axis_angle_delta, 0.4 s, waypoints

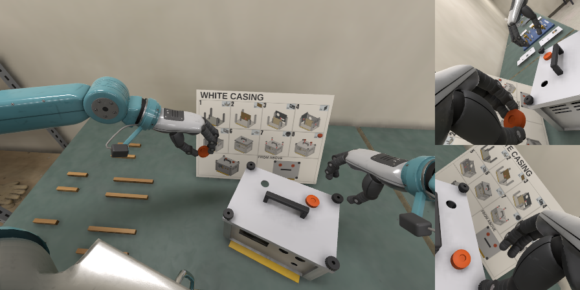R 431 -133 1067, 8 4 -100, 75 65 9, 45, tips 15 17 124, 24 77 125, 6 77 125. L 388 190 1086, 18 -26 -95, -51 80 -32, 22, tips 15 -28 124, 23 -66 125, 6 -66 125. Base. Head 23 47. Camera 116 32 1441, 62 27 -73, 40 -92 0

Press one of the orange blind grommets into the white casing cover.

right position: 5.9 -13.3 0.0; rotation: 0.31 -0.56 -0.76 28.1; gripper: 4.5; thumb: 0.0 0.0 0.0; index: 0.0 0.0 0.0; middle: 0.0 0.0 0.0
left position: 2.1 -12.0 -0.8; rotation: 0.62 0.26 -0.74 19.5; gripper: 0.7; thumb: 0.1 -2.1 -0.7; index: -0.2 1.1 -0.3; middle: 0.0 1.0 -0.4
base: 0.0 0.0 0.0
